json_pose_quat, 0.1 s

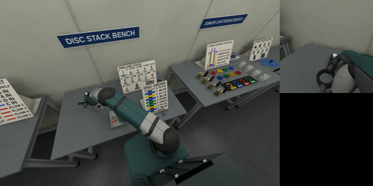R 643 494 68, 2 62 -78, 100 -3 0, 26, tips 16 19 106, 16 75 107, 6 45 63. Base. Camera 11 147 850, 58 -21 -79, -34 -94 0
{"arm": {"position": [0.643, 0.494, 0.068], "rotation": [0.227, -0.678, -0.658, -0.237], "gripper": 0.026, "thumb": [0.016, 0.019, 0.106], "index": [0.016, 0.075, 0.107], "middle": [0.006, 0.045, 0.063]}, "base": [0.000, 0.000, 0.000]}

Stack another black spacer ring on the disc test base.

{"arm": {"rotation": [0.227, -0.677, -0.658, -0.237], "gripper": 0.010, "thumb": [0.016, 0.027, 0.105], "index": [0.017, 0.067, 0.105]}, "base": [-0.009, 0.000, 0.001]}
